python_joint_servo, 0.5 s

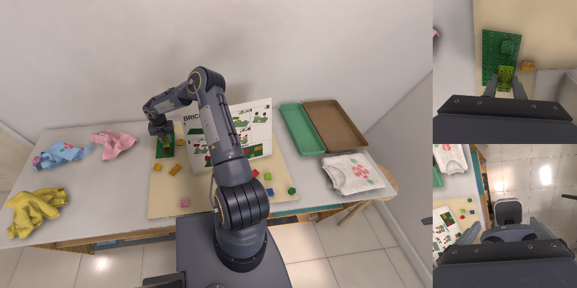R joints -32 28 22 77 -22 94 55, 376 32 485, 0 0 -100, 0 -100 0, 110. L joints 100 51 -35 72 48 53 -56, -197 653 78, 0 -1 -100, 100 1 0, 31. Torso joints 589. Base. Head 82 55. Camera -19 74 832, 8 57 -82, 99 -14 0
right.servo_j([-0.555, 0.492, 0.387, 1.335, -0.387, 1.634, 0.957])
right.gripper.move(0.110)
left.servo_j([1.754, 0.895, -0.614, 1.260, 0.835, 0.929, -0.986])
left.gripper.move(0.031)
torso.move(0.589)
base.move(0.000, 0.000, 0.000)
head.move(1.430, 0.961)

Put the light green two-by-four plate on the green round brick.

right.servo_j([-0.554, 0.491, 0.387, 1.336, -0.387, 1.634, 0.957])
left.servo_j([1.786, 1.057, -0.613, 0.901, 0.801, 1.059, -0.822])
left.gripper.move(0.001)
